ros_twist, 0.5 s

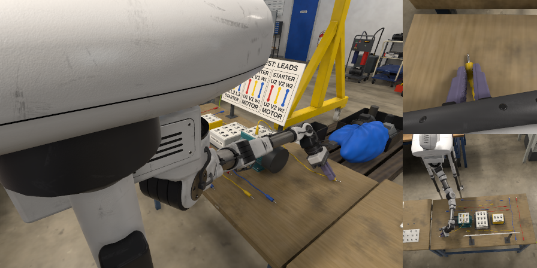R 952 3 19, 22 -64 -74, -95 -32 0, 12. Base. Camera 105 -306 610, 48 74 -47, 84 -55 -1

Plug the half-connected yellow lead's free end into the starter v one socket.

twist: {linear: {x: 0.001, y: 0.017, z: 0.085}, angular: {x: 0.05, y: -0.03, z: -0.05}}
gripper: {position: 0.000}
cmd_vel: {linear: {x: 0.000, y: 0.000}, angular: {z: 0.000}}
